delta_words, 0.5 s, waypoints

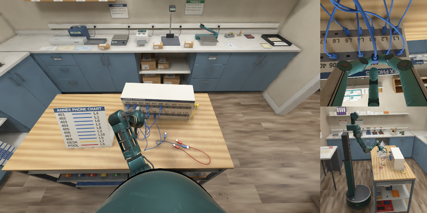R -132 634 469, -3 63 78, -83 -44 33, 17, tips 0 -12 153, 16 9 155, -17 10 153. Base. Head 0 50. Camera 833, 0 77 64, 100 0 0

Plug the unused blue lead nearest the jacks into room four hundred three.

R left 1 down 22 away 41 tipnear 3 close 14t500506497i490494495m500500500 B500500500 E502500
